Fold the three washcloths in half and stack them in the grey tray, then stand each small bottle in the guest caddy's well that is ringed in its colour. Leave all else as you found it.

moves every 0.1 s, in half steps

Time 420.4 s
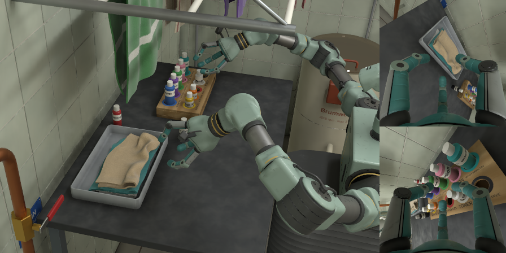C535 R516729670415550484550587504042t500471646i525514647m475515647e631727687 L495711519430567525437426522059t500538647i532482646m468481646e564685441

R514478501e504488500
R511484499e504490500
R506490499
hold
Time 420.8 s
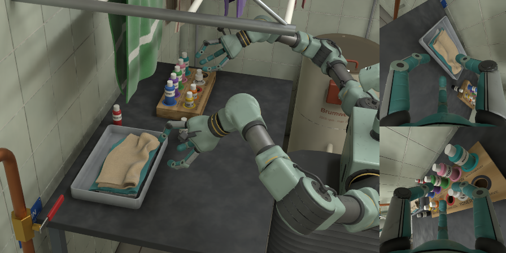C535 R517727670415550484550587504042t500471646i525514647m475515647e632725688 L495711519430567525437426522059t500538647i532482646m468481646e564685441

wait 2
R504494491501498502500
R509490479501496502500t500499500i501501500m499500500
R517488459502494504500
R521486443505492504500t500498500i502501500m498501500
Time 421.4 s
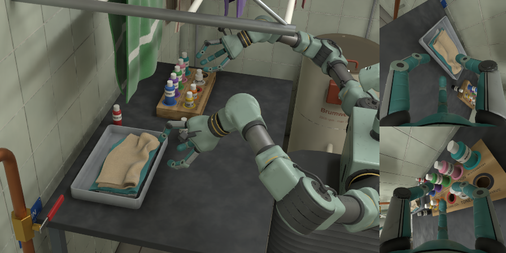C535 R518727668415549483549587505043t500470646i526515647m474515647e633725688 L495711519430567525437426522059t500538647i532482646m468481646e564685441

R524486428505490504500t500498500
R523486417506490506500t500498500i502501500m498501500
R518490411503488505500
R514494408503490505500t500499500
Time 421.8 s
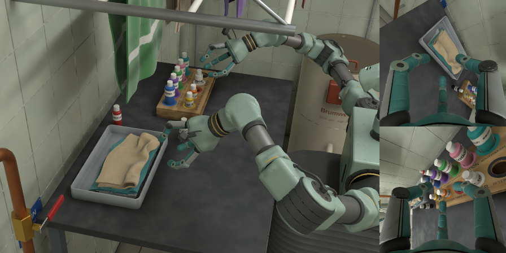C535 R522725656414547480546588510048t500468646i528516647m472516647e634725688 L495711519430567525437426522059t500538647i532482646m468481646e564685441

R507498408500490504500
R503498405500490504500t500499500i501501500 L500498500
R499500405498490505500
R495500407498490505500t500499500m499501500e460490490
